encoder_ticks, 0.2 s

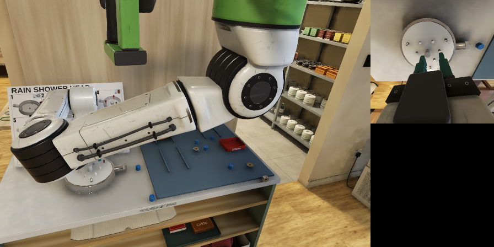R joints -80 69 94 89 -69 -86 -13, 743 253 937, 1 1 -100, 6 -100 -1, 34. Torso joints 533. Base. Camera -5 287 1463, 78 -41 -47, -43 -90 7
1132,2833,3115,3056,1267,1074,1896,34,533,0,0,2048

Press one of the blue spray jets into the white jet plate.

1156,2836,3125,3127,1266,1054,1832,34,531,0,0,2048
